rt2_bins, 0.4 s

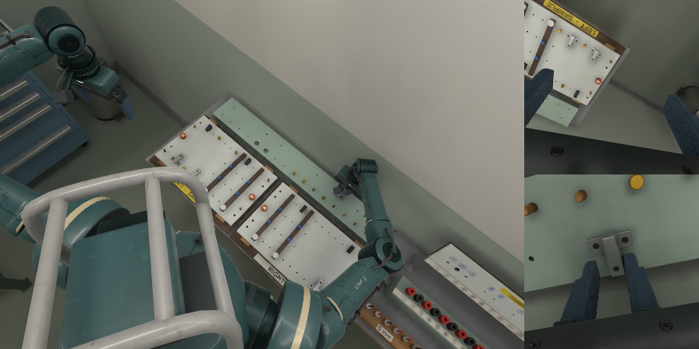R 577 -321 41, 4 -2 -100, 32 95 0, 26. L 339 362 444, 0 0 -100, 0 100 0, 110. Base. Camera 67 -99 1047, 40 8 -91, 39 -92 9

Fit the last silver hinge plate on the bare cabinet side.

0 126 129 118 128 128 128 195 128 128 128 128 128 128 0 128 128 128
